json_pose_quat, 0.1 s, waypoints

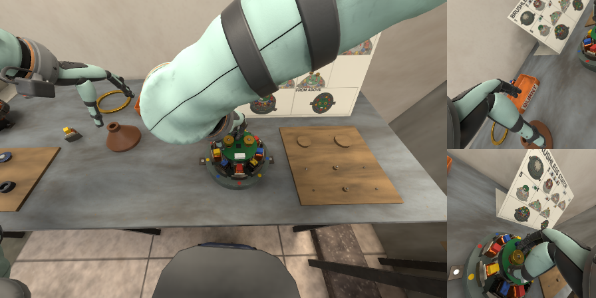R 424 9 943, -2 -1 -100, 77 -64 -1, 30, tips 13 18 104, 20 61 105, 5 61 105. L 464 268 1003, -1 0 -100, -97 26 1, 81, tips 13 10 103, 18 -89 104, 3 -90 105. Base. Head 3 41. Camera 216 6 1231, 54 4 -84, 6 -100 -1
{"right": {"position": [0.424, 0.009, 0.943], "rotation": [0.000, 0.905, 0.424, -0.012], "gripper": 0.030, "thumb": [0.013, 0.018, 0.104], "index": [0.020, 0.061, 0.105], "middle": [0.005, 0.061, 0.105]}, "left": {"position": [0.464, 0.268, 1.003], "rotation": [0.002, 0.610, -0.792, -0.002], "gripper": 0.081, "thumb": [0.013, 0.010, 0.103], "index": [0.018, -0.089, 0.104], "middle": [0.003, -0.090, 0.105]}, "base": [0.000, 0.000, 0.000], "head": [0.059, 0.721]}

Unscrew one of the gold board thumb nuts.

{"right": {"position": [0.425, 0.011, 0.947], "rotation": [-0.001, 0.970, 0.243, -0.001], "gripper": 0.029, "index": [0.021, 0.059, 0.105], "middle": [0.005, 0.060, 0.105]}, "left": {"position": [0.463, 0.268, 1.004], "rotation": [0.002, 0.610, -0.792, -0.001]}, "head": [0.062, 0.736]}
